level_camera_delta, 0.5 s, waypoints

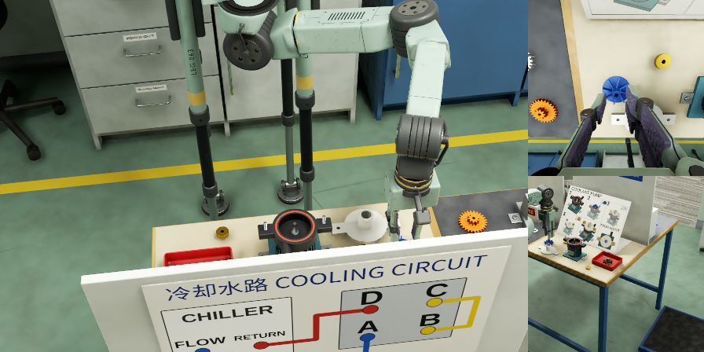R 209 1052 817, 0 100 0, -100 0 -9, 30. Camera 1115, -4 73 68, 100 5 0

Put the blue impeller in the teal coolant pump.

R499526502500499500500
